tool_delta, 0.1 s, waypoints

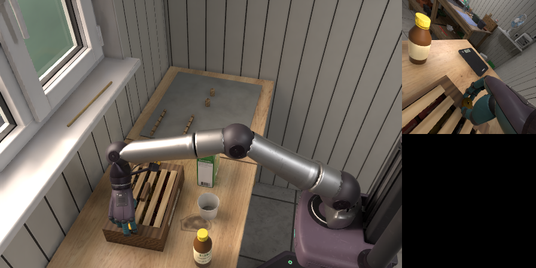R -220 948 581, 1 100 0, 9 0 -100, 19, tips 15 29 124, 25 62 126, 5 65 125, -10 43 56, -22 41 51. Base. Camera 1052, 0 69 72, 100 1 0

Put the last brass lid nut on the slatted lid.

R498499500500499536485t500511497i499494498m500494497r500500500l500500500 B500500500
